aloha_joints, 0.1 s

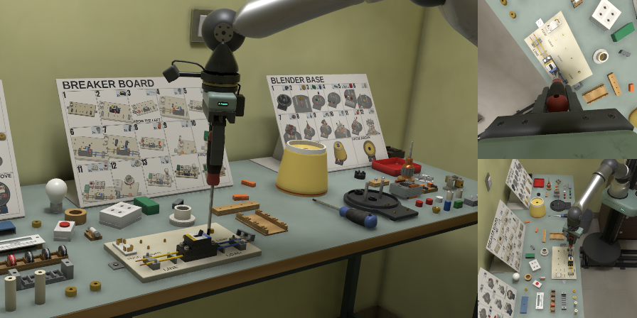R joints -3 51 2 64 -2 65 -8, 698 45 203, -1 0 -100, 22 -97 0, 31. Torso joints 587. Camera 601 1122 500, 5 -96 -27, -99 -7 9
[-0.048, 0.894, 0.041, 1.120, -0.040, 1.134, -0.135, 0.29, 0.587]

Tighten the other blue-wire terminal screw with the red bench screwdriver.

[-0.004, 0.895, 0.125, 1.123, -0.113, 1.133, -0.484, 0.00, 0.587]
